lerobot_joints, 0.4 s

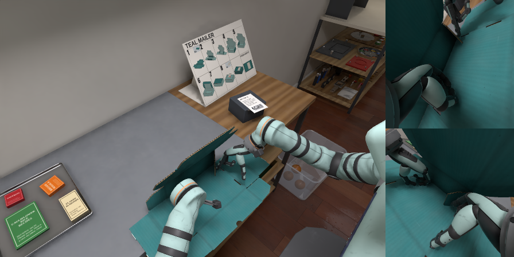R joints 29 32 -17 119 79 -104 75, 448 -117 888, -22 38 -90, 97 22 -14, 60, tips 13 -10 103, 14 88 104, 5 37 62. L joints 45 30 -41 107 62 -90 51, 484 40 848, -1 0 -100, -80 60 1, 1, tips 15 -29 89, 15 -50 89, 5 -36 62. Torso joints 235. Base. Camera 170 332 1575, 52 -51 -68, -70 -72 0
{"right_j1.pos": 29.3, "right_j2.pos": 32.1, "right_j3.pos": -17.5, "right_j4.pos": 119.4, "right_j5.pos": 78.9, "right_j6.pos": -103.9, "right_j7.pos": 74.5, "right_grip.pos": 74, "right_thumb_x.pos": 12.5, "right_thumb_y.pos": -10.3, "right_thumb_z.pos": 102.9, "right_index_x.pos": 13.6, "right_index_y.pos": 87.9, "right_index_z.pos": 104.3, "right_middle_x.pos": 5.1, "right_middle_y.pos": 36.5, "right_middle_z.pos": 62.0, "left_j1.pos": 44.8, "left_j2.pos": 29.6, "left_j3.pos": -41.4, "left_j4.pos": 107.4, "left_j5.pos": 61.5, "left_j6.pos": -90.3, "left_j7.pos": 50.7, "left_grip.pos": 1, "left_thumb_x.pos": 14.6, "left_thumb_y.pos": -29.5, "left_thumb_z.pos": 88.8, "left_index_x.pos": 15.4, "left_index_y.pos": -49.9, "left_index_z.pos": 89.1, "left_middle_x.pos": 5.4, "left_middle_y.pos": -36.3, "left_middle_z.pos": 61.6, "t1.pos": 235.1, "forward.pos": 0.0, "left.pos": 0.0, "turn_left.pos": 0.0}

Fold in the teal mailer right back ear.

{"right_j1.pos": 29.5, "right_j2.pos": 32.1, "right_j3.pos": -17.5, "right_j4.pos": 119.3, "right_j5.pos": 78.9, "right_j6.pos": -104.0, "right_j7.pos": 74.5, "right_grip.pos": 76, "right_thumb_x.pos": 12.6, "right_thumb_y.pos": -10.4, "right_thumb_z.pos": 102.9, "right_index_x.pos": 13.6, "right_index_y.pos": 93.8, "right_index_z.pos": 101.3, "right_middle_x.pos": 5.1, "right_middle_y.pos": 36.5, "right_middle_z.pos": 61.9, "left_j1.pos": 44.4, "left_j2.pos": 29.6, "left_j3.pos": -41.7, "left_j4.pos": 106.8, "left_j5.pos": 61.2, "left_j6.pos": -90.0, "left_j7.pos": 50.2, "left_grip.pos": 6, "left_thumb_x.pos": 14.3, "left_thumb_y.pos": -26.7, "left_thumb_z.pos": 90.5, "left_index_x.pos": 14.5, "left_index_y.pos": -51.9, "left_index_z.pos": 91.9, "left_middle_x.pos": 5.4, "left_middle_y.pos": -36.4, "left_middle_z.pos": 61.8, "t1.pos": 234.7, "forward.pos": -0.2, "left.pos": 0.0, "turn_left.pos": 0.0}
